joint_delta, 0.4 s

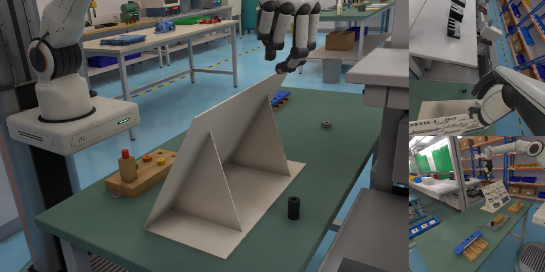R joints -5 33 57 -39 89 9, 747 43 316, -28 10 -95, 84 -46 -29, 32, tips 21 40 177, 34 93 178, 9 93 177, -14 57 93, -30 55 84. Torso joints 505. Base. Camera 1080 -646 465, -57 73 -37, 81 59 -7

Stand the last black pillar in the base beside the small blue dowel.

R545608427522461482499t499500500m500500500r500500500l500500499 B500500500
